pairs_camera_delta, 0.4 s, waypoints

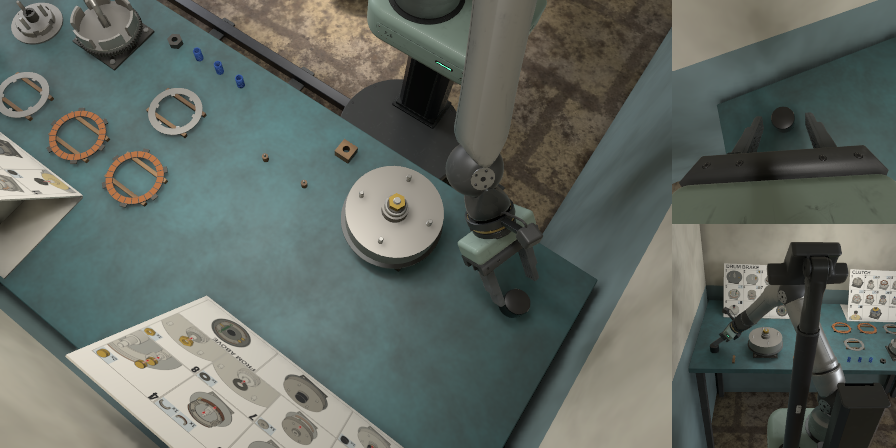R 283 96 799, 42 78 48, -81 55 -19, 60. Camera 863, 0 -33 -94

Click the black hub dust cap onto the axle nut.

position x=+10 y=+8 z=+5 rotation rx=-2.5 ry=+1.8 rz=+0.4
